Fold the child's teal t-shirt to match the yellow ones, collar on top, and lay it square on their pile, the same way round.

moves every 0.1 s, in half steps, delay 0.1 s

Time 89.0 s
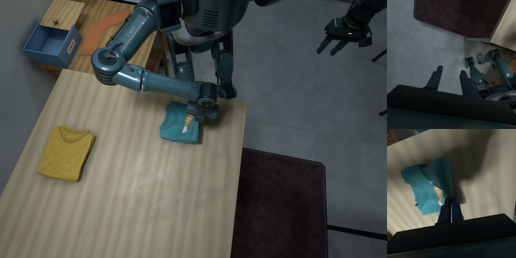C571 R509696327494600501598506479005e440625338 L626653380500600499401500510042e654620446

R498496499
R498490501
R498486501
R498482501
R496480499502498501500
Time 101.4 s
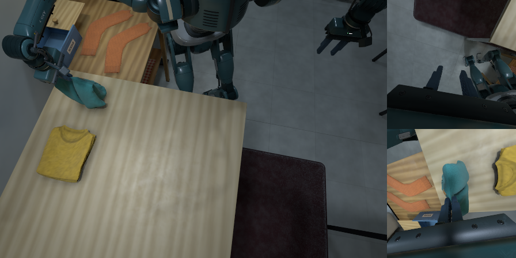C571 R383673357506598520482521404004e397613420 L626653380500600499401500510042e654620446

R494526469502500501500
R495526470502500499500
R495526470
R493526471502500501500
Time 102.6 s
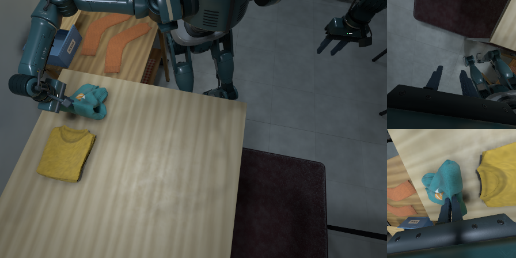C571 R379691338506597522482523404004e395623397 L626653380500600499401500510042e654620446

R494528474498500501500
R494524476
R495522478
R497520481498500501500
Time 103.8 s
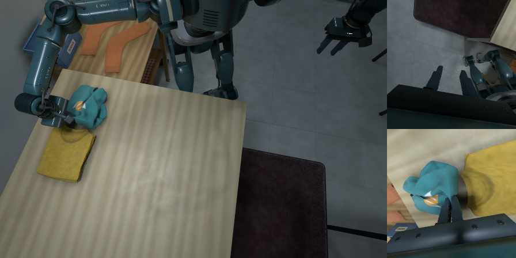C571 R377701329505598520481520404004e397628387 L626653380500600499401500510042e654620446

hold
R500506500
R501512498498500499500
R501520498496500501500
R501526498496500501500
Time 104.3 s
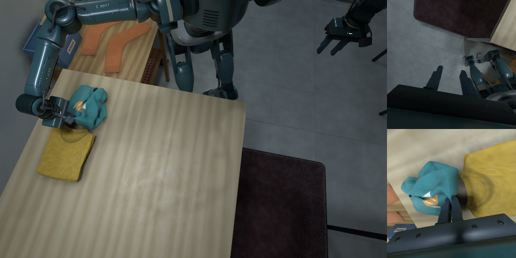C571 R377703328505598519482519404004e397628387 L626653380500600499401500510042e654620446

R499534498496500501500
R499538496493500502500
R499536496493500502500
R501532496494500500500
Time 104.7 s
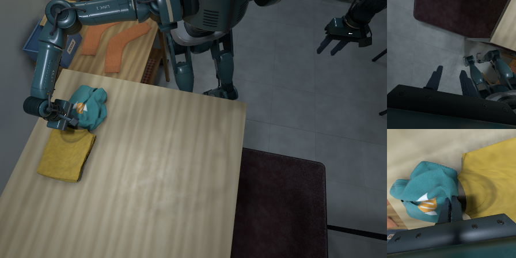C571 R377710328504599515481515403004e397628386 L626653380500600499401500510042e654620446

R501524498
R498514499498500501500
R498506499
R500502500
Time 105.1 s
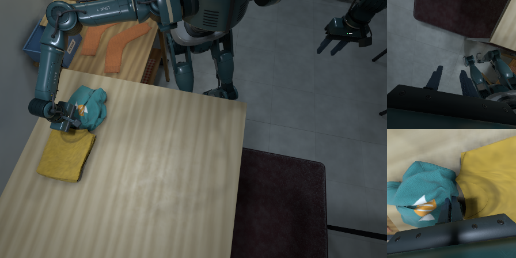C571 R377714327503599512482513403004e397629385 L626653380500600499401500510042e654620446

hold
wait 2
R500496500500500500540
R500490500500500500540
R500484500500500500540
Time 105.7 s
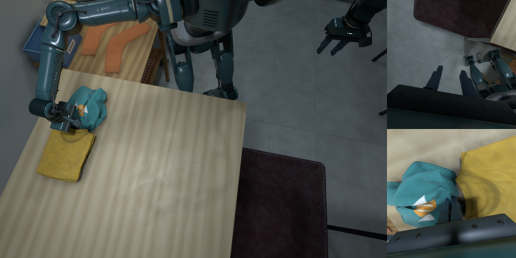C571 R377714327503599512482513403007e397629386 L626653380500600499401500510042e654620446

R500480500500500500540
R500482500500500500540
R500486500498500499540
R500482500498500499540
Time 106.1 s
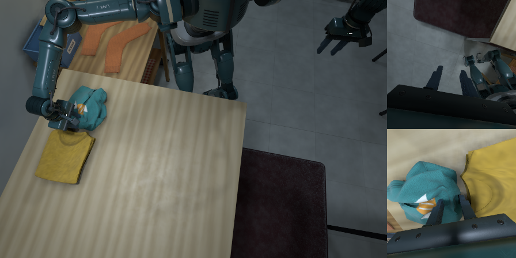C571 R377711328503599512481513403042e397628387 L626653380500600499401500510042e654620446

R501476502496500501540
R503468505496500501540e495492528
R506464508494500500500
R508468510493500502500
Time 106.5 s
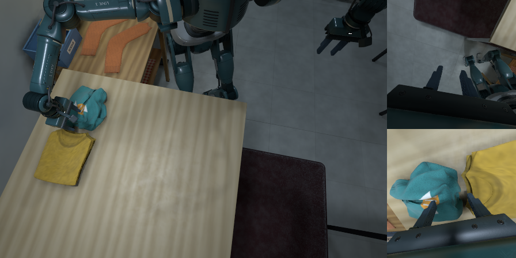C571 R377706328503599510482510402078e396626391 L626653380500600499401500510042e654620446

R510472515493500502500
R519480522494502500500
R523484529494500500500
R530488537494500500500
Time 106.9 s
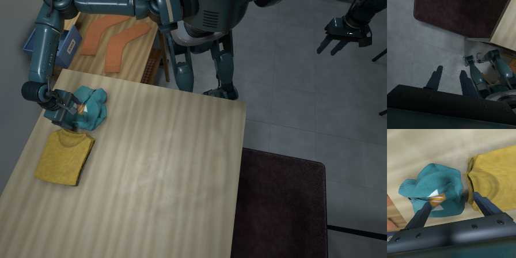C571 R379700331502600505481505402100e395622398 L626653380500600499401500510042e654620446

R533490540494500500500e500480554
R531496539496500501500
R528502536496500501500
R524508533
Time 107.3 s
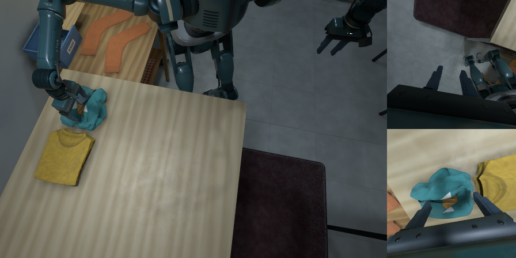C571 R386698339501600500481500402100e395617409 L626653380500600499401500510042e654620446

R522514528
R517516523
R514514518
R510510511
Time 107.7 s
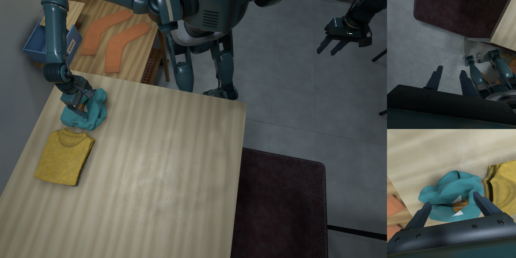C571 R390701346500600499481499402100e396615415 L626653380500600499401500510042e654620446

R507508506
hold
hold
hold
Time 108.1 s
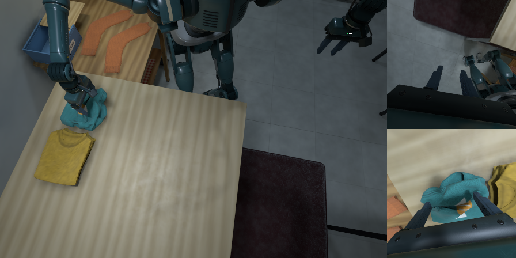C571 R392702347501600499481499402100e396614415 L626653380500600499401500510042e654620446

R498506501
R498516501
R498528501
R498536499
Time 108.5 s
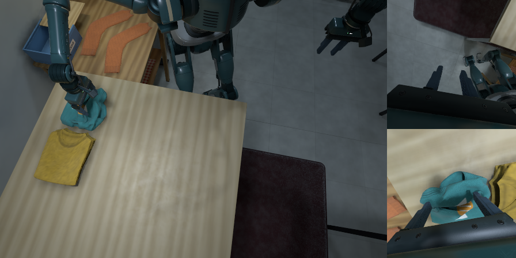C571 R391704347501600499481499402100e396615414 L626653380500600499401500510042e654620446

R498540499
R500540500
R500538500
R500534500
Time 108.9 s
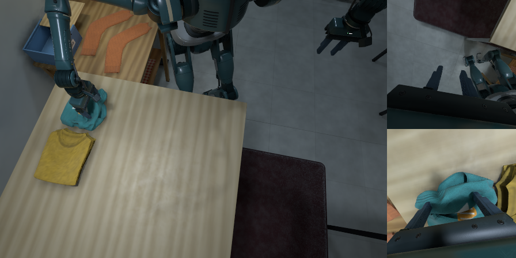C571 R391712347501600499481500402100e395617411 L626653380500600499401500510042e654620446

R500522500
hold
hold
R500502500
hold
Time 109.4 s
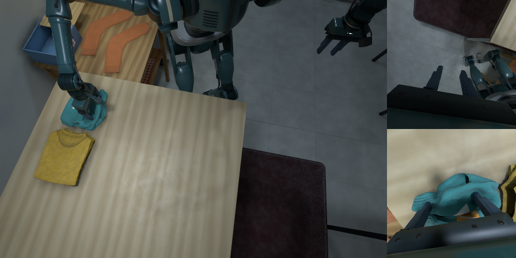C571 R391716347501600499481499402100e395618409 L626653380500600499401500510042e654620446

R500504500
hold
hold
R500502500
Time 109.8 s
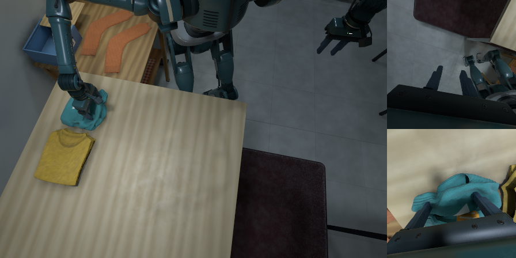C571 R391717347501600499481499402100e395618408 L626653380500600499401500510042e654620446

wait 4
R500504500
R500508500
R500508500500498500500
R500506500
R500506500
